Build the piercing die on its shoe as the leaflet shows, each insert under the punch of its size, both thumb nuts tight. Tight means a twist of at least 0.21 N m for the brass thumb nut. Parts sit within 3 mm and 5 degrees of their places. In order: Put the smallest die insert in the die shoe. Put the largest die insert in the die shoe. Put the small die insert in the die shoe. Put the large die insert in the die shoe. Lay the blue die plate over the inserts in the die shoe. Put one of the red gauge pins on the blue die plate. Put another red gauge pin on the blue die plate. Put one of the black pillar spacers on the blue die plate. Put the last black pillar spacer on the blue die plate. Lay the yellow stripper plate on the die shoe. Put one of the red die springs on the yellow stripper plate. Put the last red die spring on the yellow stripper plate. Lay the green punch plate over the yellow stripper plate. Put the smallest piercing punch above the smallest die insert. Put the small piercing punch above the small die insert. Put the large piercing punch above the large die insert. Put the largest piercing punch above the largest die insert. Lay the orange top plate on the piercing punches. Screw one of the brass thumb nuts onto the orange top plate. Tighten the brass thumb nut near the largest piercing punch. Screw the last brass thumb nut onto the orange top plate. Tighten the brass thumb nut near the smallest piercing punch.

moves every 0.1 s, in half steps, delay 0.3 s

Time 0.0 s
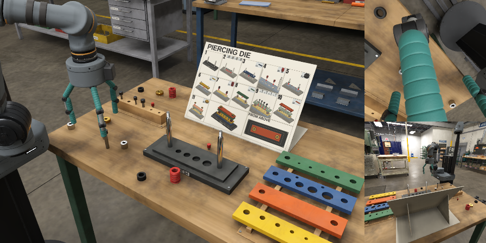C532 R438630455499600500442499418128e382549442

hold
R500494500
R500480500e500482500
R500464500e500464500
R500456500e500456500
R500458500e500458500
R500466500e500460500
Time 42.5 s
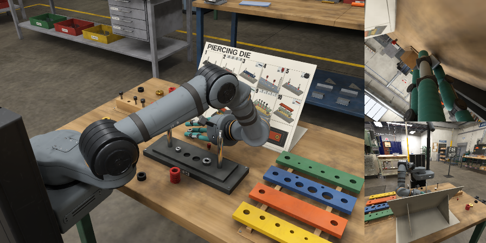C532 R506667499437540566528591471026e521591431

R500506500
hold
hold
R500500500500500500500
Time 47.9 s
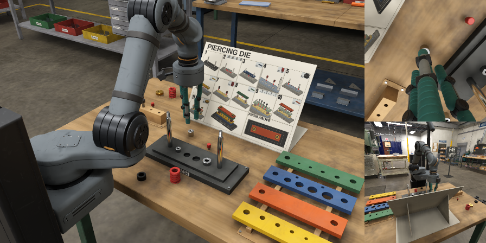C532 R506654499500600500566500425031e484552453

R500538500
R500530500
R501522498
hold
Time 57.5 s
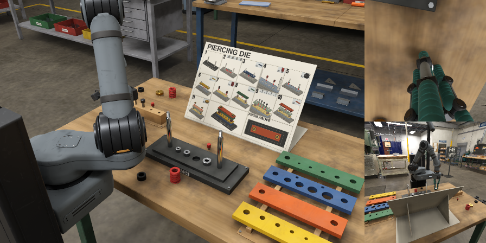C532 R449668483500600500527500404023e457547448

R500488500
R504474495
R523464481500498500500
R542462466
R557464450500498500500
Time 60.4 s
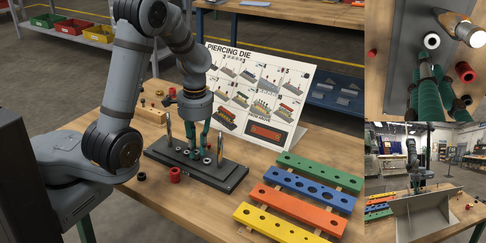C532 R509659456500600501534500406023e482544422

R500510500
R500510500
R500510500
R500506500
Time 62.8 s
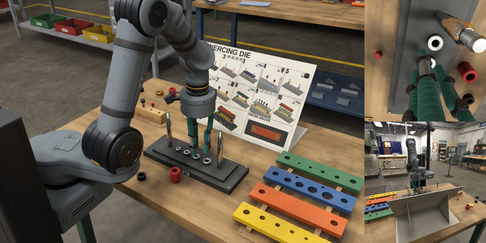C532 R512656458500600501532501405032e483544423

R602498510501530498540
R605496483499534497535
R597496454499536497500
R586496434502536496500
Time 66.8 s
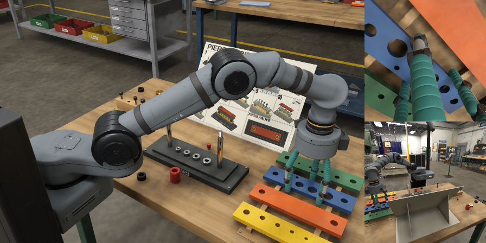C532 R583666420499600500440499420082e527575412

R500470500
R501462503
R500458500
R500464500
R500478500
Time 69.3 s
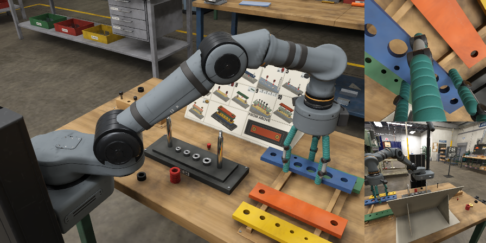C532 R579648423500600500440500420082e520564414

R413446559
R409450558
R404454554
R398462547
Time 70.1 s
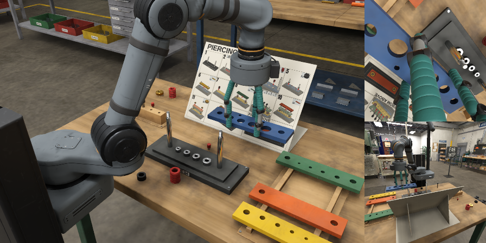C532 R541628448501600499440500420082e490543420

R398494521503498503500
R419496514e466494477
R444496509501500503500e483498484
R471494503
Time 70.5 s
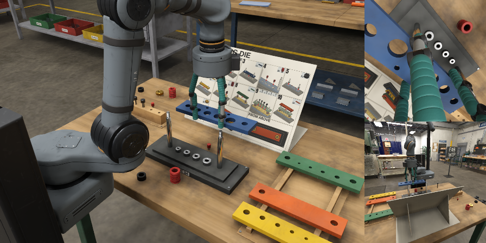C532 R518626454501600499440500420082e474538417

R488494502
hold
hold
hold
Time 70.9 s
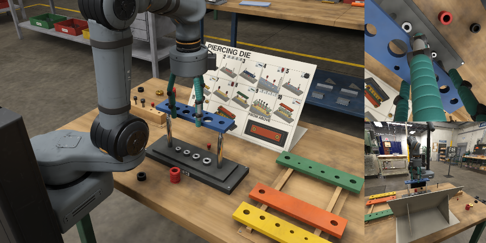C532 R506626456500600500441500420082e468537413

R499502502
R499510502
R499516502
R500518500
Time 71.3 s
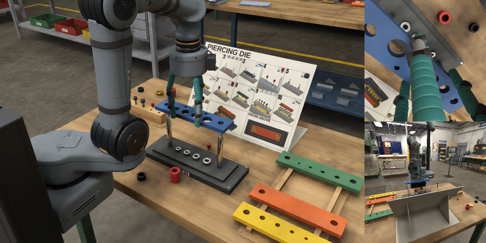C532 R505626457500600500440500420082e468537413

R498520499
R498522499
R498522499
R500522500
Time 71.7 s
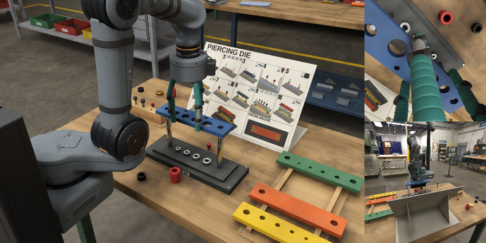C532 R505631457500600500441500420082e469537415

R500528500
R500538500
R500546500
R500550500
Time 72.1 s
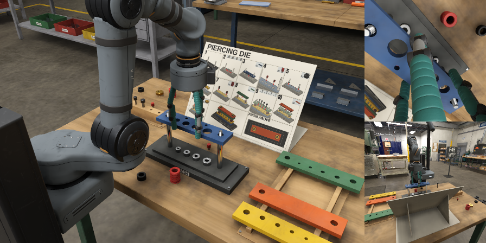C532 R505637457500600500440500420082e471537417

R500552500
R500550500
R500538500
R500522500
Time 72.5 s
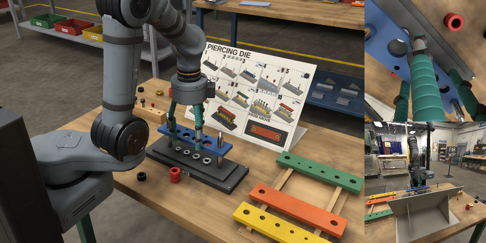C532 R505649457500600499440499420082e475539422

R498506499
hold
hold
hold
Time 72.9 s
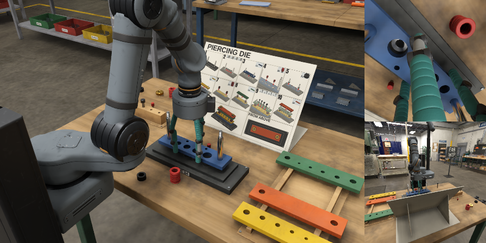C532 R505659457500600500440500420082e480541427

R500494500
R500498500
R500502500
R500504500
R500506500
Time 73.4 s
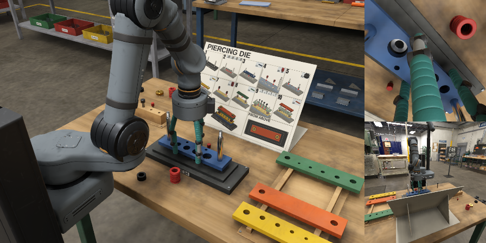C532 R505659457500600500440500420082e480541427

R500506500
R499504502
R499504502
R500504500
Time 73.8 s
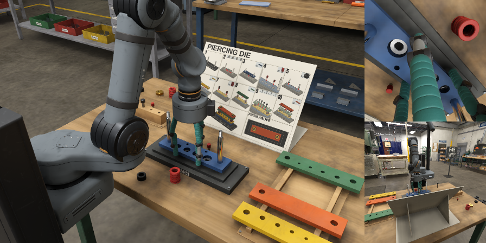C532 R505661457500600500440500420082e481541429

hold
hold
R500494500
hold
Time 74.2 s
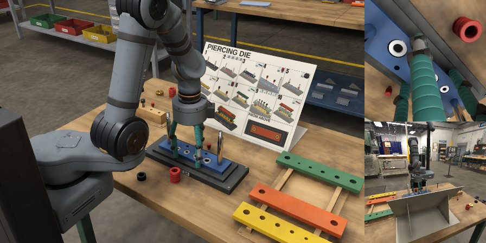C532 R505663457500600499440499420082e482542430

hold
hold
R500500500500500500514
R500500500500500500512
hold
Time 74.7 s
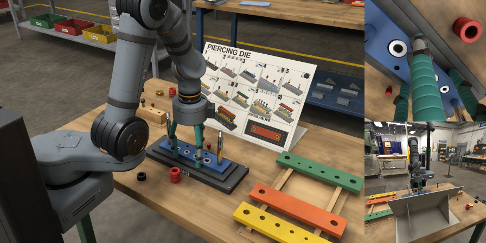C532 R505663457500600500440500420082e482542430

hold
hold
hold
R500496500
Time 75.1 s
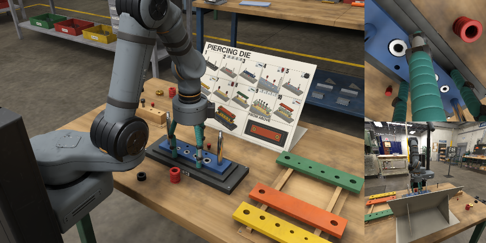C532 R505663457500600500441500420093e482542430

R500490500
R500474500
R498462499
R498466499
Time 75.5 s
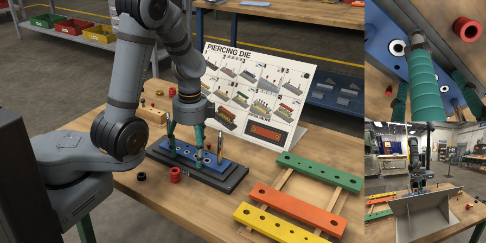C532 R505663457500600500441500420094e482542430

R500478500
hold
R500498500
hold
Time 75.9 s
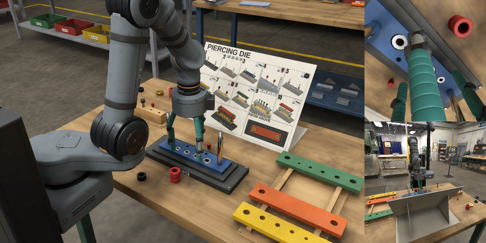C532 R505656457500600500441500420094e478540426

hold
B500503500
B501513500
B501526500
B501540501
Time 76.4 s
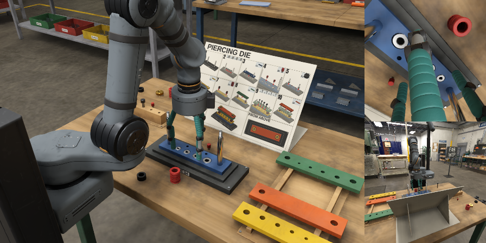C532 R505655457500600500441500420094e478540425

B502550501
B502558501
B502561500
B502561500
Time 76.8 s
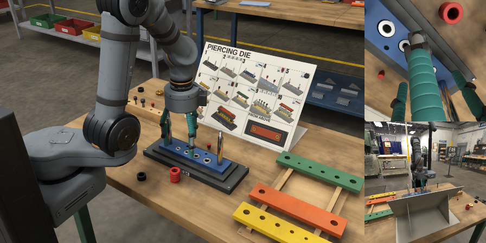C532 R497655463500600500441500420094e470540431

B502558501
B502552501
R502500501 B501542500
B501530500
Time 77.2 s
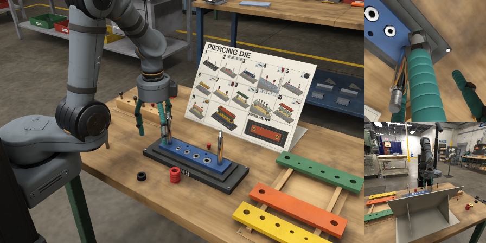C532 R476655479500600500441500419094e449540447

B501517500
hold
hold
hold
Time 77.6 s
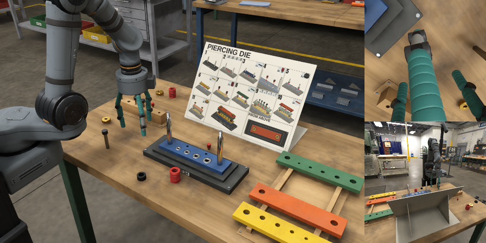C532 R460655491500600499441500419094e434540459

hold
hold
hold
hold
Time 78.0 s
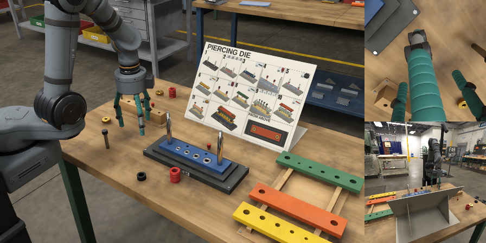C532 R460655491500600500441500419094e433540459

R514500503500500500460
R530498506500502500460
R560496507500504500460
R586496507500506500460
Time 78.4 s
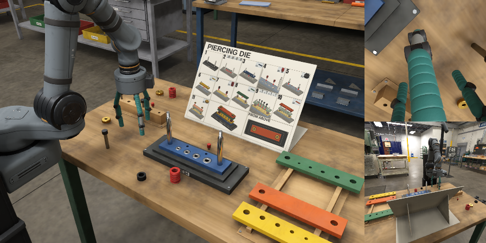C532 R460655491500600500441500419094e433540459

R601496501500508500460
R609496493501508498460
R612496481501508498460
R610498470501506498500
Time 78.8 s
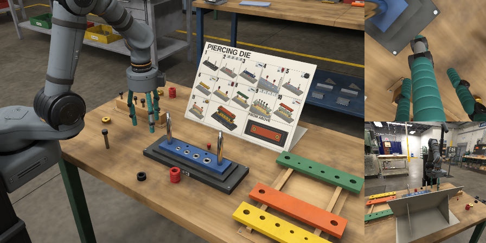C532 R472654493499600500439499421071e440542462

R607498460502506496500
R603500454500508496500
R594500455499508497500
R584500459501506498500
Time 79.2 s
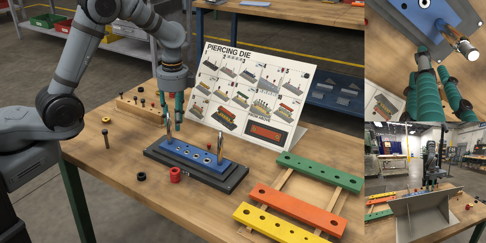C532 R495654489498600500434499425036e453548463

R562500469501504498500
R538500481499502497500
R518498494
hold
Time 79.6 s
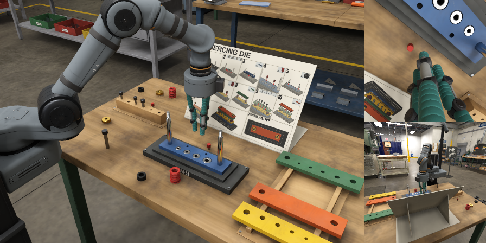C532 R516654479499600500430499428023e466556460

hold
hold
hold
hold
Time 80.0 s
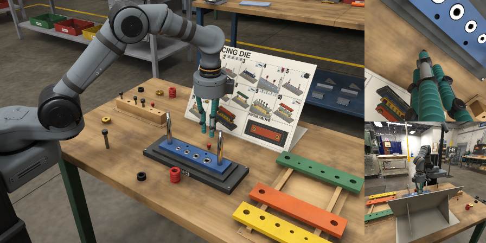C532 R521654477500600500430500429023e469559459

R502502501
hold
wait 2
R499508502
R499520502
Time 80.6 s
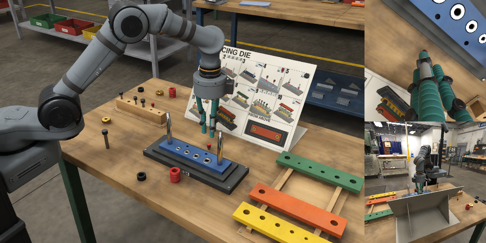C532 R521654477500600500430500429023e469559460

R498534504
R498544504
R498546504
R499538502
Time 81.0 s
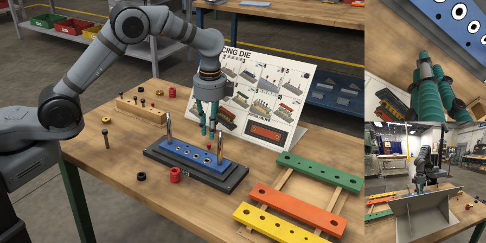C532 R521657477500600500430500429023e469559460

R499530502
R500522500
hold
hold
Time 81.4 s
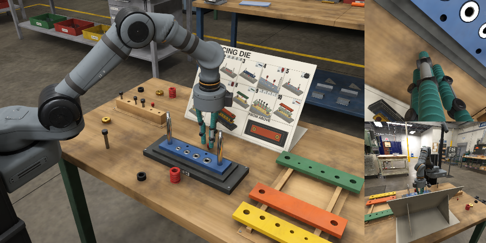C532 R521666478500600500430499429023e472563461

R500500500
R500500500500502500485
hold
hold
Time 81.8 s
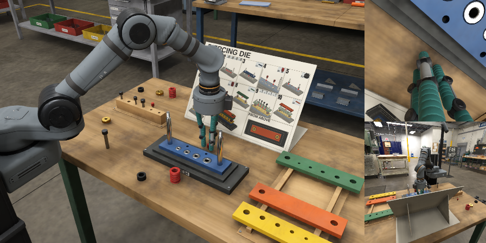C532 R521668478500600500430500429023e473564461

hold
hold
hold
R500500500500500500495
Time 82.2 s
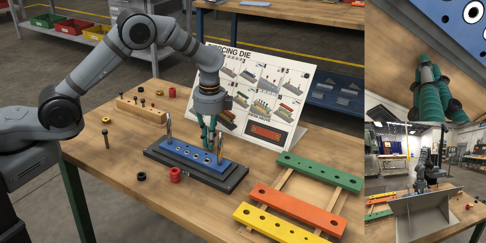C532 R521668478500600500429500429013e473564461

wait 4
R498488499
R500474496500502500500
R498466484500510500500
R494464472500520500500
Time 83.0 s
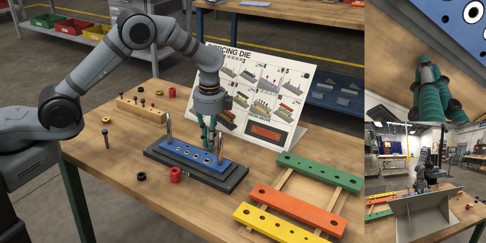C532 R521668478500600500429500429012e473564461

R492466458500530500500e482480465
R491468449500536500500
R492470447502536501500
R491472449501536503500
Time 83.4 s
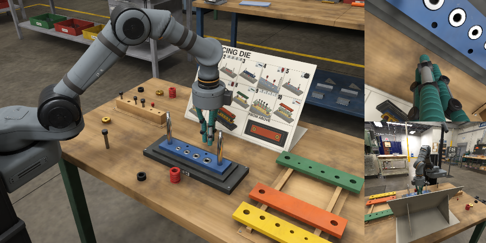C532 R520660474501600500422500437012e470560459

R492478456499532502500
R494488463499526502500
R495502474500518500500
R497512486500510500500
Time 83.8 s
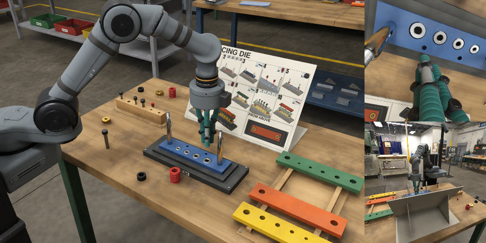C532 R518654463500600501408501461012e466555451

R500512496
hold
R500500500498500499500
hold
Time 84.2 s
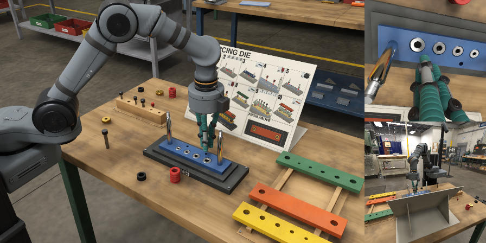C532 R517655458500600501404500472012e465554447

hold
hold
R500504504
R498508506
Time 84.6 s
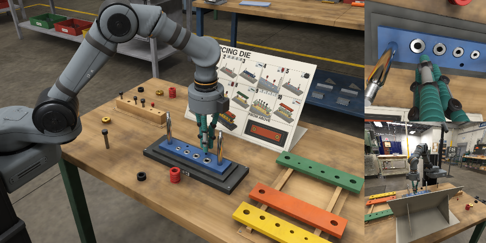C532 R517655458500600500404500472012e465554448

R498510504
R500510500
R500510500
R500510500
R500512500
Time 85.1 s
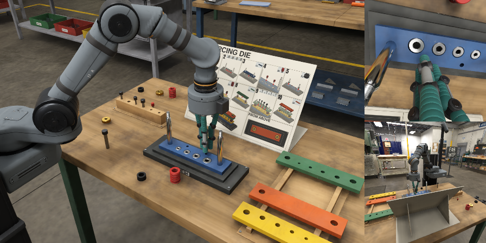C532 R517656459500600500404500472012e465555448

R500512500
R500512500
R500510500
hold
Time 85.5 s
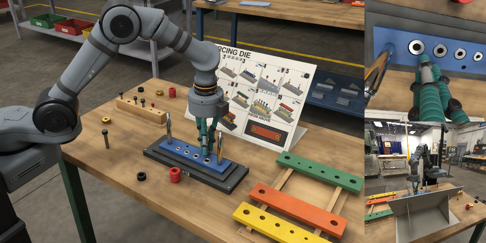C532 R517659459500600500404500472012e466555448

R500506500
hold
R502500501
hold
